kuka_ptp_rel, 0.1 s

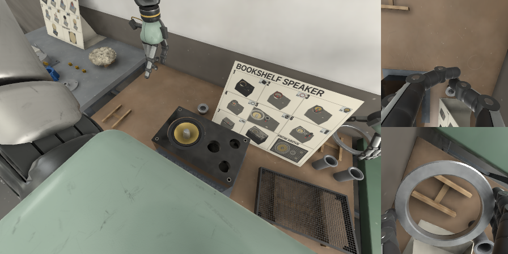R joints 106 31 -128 54 -73 28 -101, 667 -386 96, 1 0 -100, -83 -56 -1, 126, tips 0 -82 141, 23 77 144, 0 81 143, -23 78 144. L joints -24 134 23 105 -71 36 -50, 485 408 253, -1 0 -100, 100 1 -1, 28, tips 0 16 146, 23 13 137, 0 -29 147, -23 -103 128. Torso joints 655. Base. Camera 114 36 587, 45 27 -85, 52 -85 0

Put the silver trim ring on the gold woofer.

R: PTP_REL {A1 0.43, A2 -0.26, A3 -0.28, A4 -0.55, A5 -0.48, A6 0.54, A7 -0.52}
R: SET_thumb({thumb_x 0.0, thumb_y -1.0, thumb_z -0.5})
L: GRIP(27.0)
